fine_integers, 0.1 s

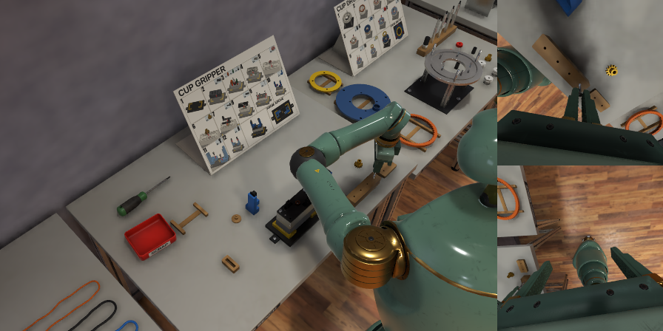R 330 -360 233, -1 0 -100, -77 -64 0, 110. L 471 -20 82, 1 0 -100, 91 -41 1, 8. Base. Camera -325 598 1184, 62 -17 -76, -26 -97 0
32999,-35985,23260,28472,-13258,-95,11000,47050,-2023,8162,26306,17055,77,783,0,0,0

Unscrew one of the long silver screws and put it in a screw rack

32992,-35969,23269,28471,-13259,-93,11000,47093,-2041,7914,26302,17049,96,0,3,20,-3
